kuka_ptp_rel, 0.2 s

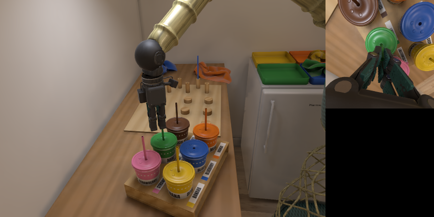R joints 128 -10 41 80 -32 -57 25, 754 216 1003, 0 0 -100, -47 88 0, 5. Torso joints 635. Camera 555 854 1438, 23 -84 -49, -97 -22 -8

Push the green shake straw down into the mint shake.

GRIP(32.5)
